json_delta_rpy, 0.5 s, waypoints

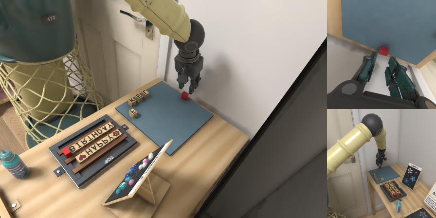R 755 177 75, -1 34 -94, -100 -2 0, 32. Camera 1003 -378 536, -37 60 -71, 79 61 10

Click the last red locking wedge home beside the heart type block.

{"arm": {"position": {"x": 1.5, "y": -1.2, "z": -26.2}, "rotation": {"roll": 0.0, "pitch": 0.0, "yaw": -0.5}}}
